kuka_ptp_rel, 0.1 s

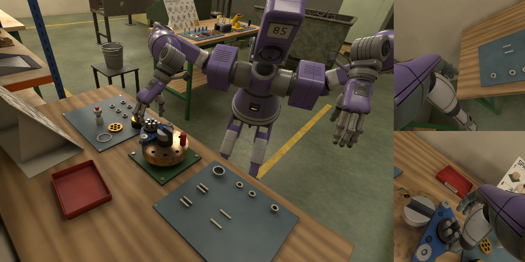R joints 8 117 39 116 81 -76 72, 511 -333 136, 0 0 -100, 89 -46 0, 66, tips 15 6 125, 24 87 125, 6 88 126, -10 40 66. L joints 21 129 42 109 109 -69 44, 487 240 256, 0 0 -100, -100 0 0, 96, tips 15 12 123, 21 -106 124, 4 -106 125, -13 -107 122. Torso joints 317. Base. Camera 1112 23 604, -77 -23 -60, -34 94 8

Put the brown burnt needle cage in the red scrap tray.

R: PTP_REL {A1 -0.26, A2 -0.11, A3 -0.17, A4 0.20, A5 -0.38, A6 0.25, A7 0.27}
R: GRIP(65.7)
